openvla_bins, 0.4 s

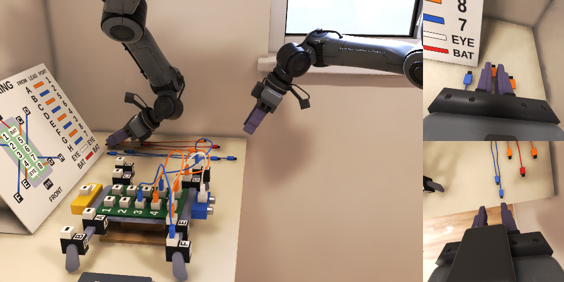R 104 -41 1111, -49 78 39, 12 -38 92, 31. L -300 -2 1249, -84 45 28, 10 -38 92, 13. Base. Camera 504, 0 -92 -38

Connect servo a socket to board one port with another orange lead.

128 128 128 128 128 128 85 129 112 120 126 139 104 0 128 128 128
